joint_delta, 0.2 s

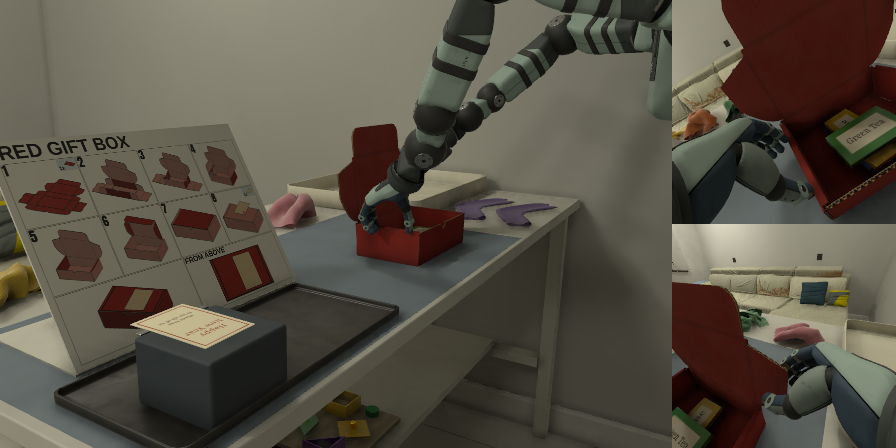R joints 98 42 42 88 -7 0 -15, 596 -139 921, 2 75 -66, 99 -10 -9, 29, tips 13 18 104, 18 60 106, 4 61 105, -10 61 103. L joints 106 21 17 95 -11 15 -20, 548 128 854, -5 -37 -93, -99 12 1, 56, tips 12 -2 104, 18 -74 105, 4 -68 105, -10 -68 102. Torso joints 785. Base. Camera 189 1193 1123, 39 -89 -23, -91 -41 1

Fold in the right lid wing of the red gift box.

R495495500483493487493491t500504501i500494500m500495501r500494500 L491494500493507490504481t501486499i499512500m500500500r500500500 B500500500
